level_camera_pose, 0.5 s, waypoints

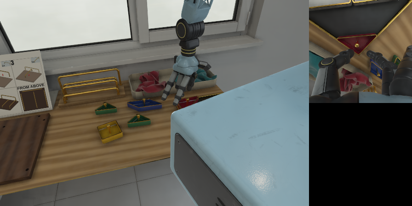R 123 498 761, -1 100 0, -64 0 -76, 35, tips 0 -30 176, 30 124 157, 0 28 178, -30 124 157. Camera 611, -3 60 80, 100 4 0
R531624440499600500436500424035t500500500i500500500m500500500r500500500

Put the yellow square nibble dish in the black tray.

R487622421500600500421500438035i500499500r500499500
